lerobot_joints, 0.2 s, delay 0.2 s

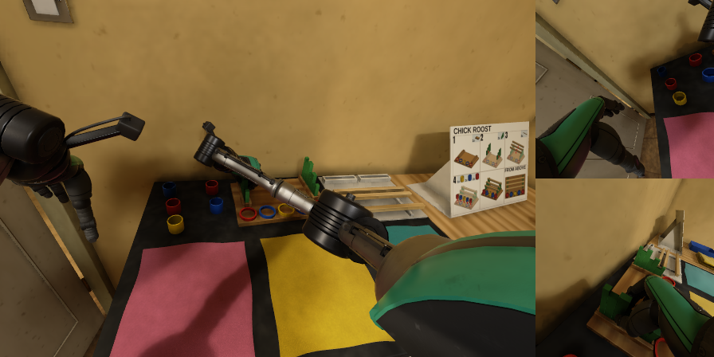R joints 64 30 -46 62 6 -101 124, 649 -408 868, 34 -19 -92, -27 -96 9, 7, tips 16 31 124, 21 54 125, 5 52 125, -12 49 121, -27 50 109. L joints 61 2 -40 100 13 -110 43, 538 -13 1006, 0 0 -100, -100 0 0, 96, tips 15 12 123, 21 -106 124, 4 -106 125, -13 -107 122, -28 -104 102. Torso joints 231. Base. Head -38 28. Camera 133 -56 1301, 62 -54 -56, -61 -79 9
{"right_j1.pos": 63.8, "right_j2.pos": 30.4, "right_j3.pos": -46.5, "right_j4.pos": 62.2, "right_j5.pos": 5.6, "right_j6.pos": -100.9, "right_j7.pos": 123.5, "right_grip.pos": 7, "right_thumb_x.pos": 15.6, "right_thumb_y.pos": 31.1, "right_thumb_z.pos": 124.3, "right_index_x.pos": 21.5, "right_index_y.pos": 54.0, "right_index_z.pos": 125.1, "right_middle_x.pos": 4.6, "right_middle_y.pos": 52.4, "right_middle_z.pos": 125.1, "right_ring_x.pos": -12.1, "right_ring_y.pos": 49.1, "right_ring_z.pos": 121.4, "right_little_x.pos": -27.1, "right_little_y.pos": 49.7, "right_little_z.pos": 109.4, "left_j1.pos": 60.9, "left_j2.pos": 2.3, "left_j3.pos": -40.1, "left_j4.pos": 99.8, "left_j5.pos": 12.7, "left_j6.pos": -110.2, "left_j7.pos": 43.1, "left_grip.pos": 100, "left_thumb_x.pos": 15.0, "left_thumb_y.pos": 12.0, "left_thumb_z.pos": 123.1, "left_index_x.pos": 21.1, "left_index_y.pos": -105.7, "left_index_z.pos": 124.2, "left_middle_x.pos": 4.0, "left_middle_y.pos": -106.2, "left_middle_z.pos": 125.3, "left_ring_x.pos": -12.6, "left_ring_y.pos": -106.9, "left_ring_z.pos": 121.5, "left_little_x.pos": -28.1, "left_little_y.pos": -104.4, "left_little_z.pos": 102.2, "t1.pos": 231.4, "forward.pos": 0.0, "left.pos": 0.0, "turn_left.pos": 0.0, "pan.pos": -37.9, "tilt.pos": 28.1}

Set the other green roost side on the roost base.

{"right_j1.pos": 63.7, "right_j2.pos": 30.4, "right_j3.pos": -46.4, "right_j4.pos": 62.5, "right_j5.pos": 5.6, "right_j6.pos": -101.2, "right_j7.pos": 123.6, "right_grip.pos": 8, "right_thumb_x.pos": 15.6, "right_thumb_y.pos": 30.1, "right_thumb_z.pos": 124.4, "right_index_x.pos": 21.3, "right_index_y.pos": 55.3, "right_index_z.pos": 125.2, "right_middle_x.pos": 4.5, "right_middle_y.pos": 53.6, "right_middle_z.pos": 125.7, "right_ring_x.pos": -12.2, "right_ring_y.pos": 50.3, "right_ring_z.pos": 121.4, "right_little_x.pos": -27.1, "right_little_y.pos": 50.7, "right_little_z.pos": 109.4, "left_j1.pos": 60.9, "left_j2.pos": 2.3, "left_j3.pos": -40.1, "left_j4.pos": 99.7, "left_j5.pos": 12.7, "left_j6.pos": -110.2, "left_j7.pos": 43.1, "left_grip.pos": 100, "left_thumb_x.pos": 15.0, "left_thumb_y.pos": 12.0, "left_thumb_z.pos": 123.1, "left_index_x.pos": 21.1, "left_index_y.pos": -105.7, "left_index_z.pos": 124.2, "left_middle_x.pos": 4.0, "left_middle_y.pos": -106.2, "left_middle_z.pos": 125.3, "left_ring_x.pos": -12.6, "left_ring_y.pos": -106.9, "left_ring_z.pos": 121.5, "left_little_x.pos": -28.1, "left_little_y.pos": -104.4, "left_little_z.pos": 102.2, "t1.pos": 231.4, "forward.pos": 0.1, "left.pos": 0.1, "turn_left.pos": 0.0, "pan.pos": -37.9, "tilt.pos": 28.1}
